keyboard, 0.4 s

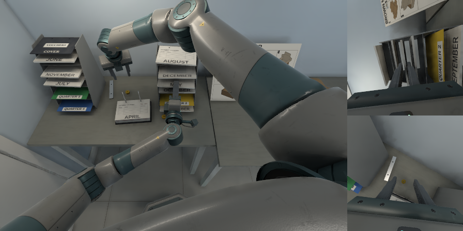R -271 573 641, -14 93 35, 93 0 37, 61. L 13 543 536, 5 0 100, 0 100 0, 17. Base. Camera 715, 0 83 56, 100 0 0

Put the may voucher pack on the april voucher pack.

L> d1 x17
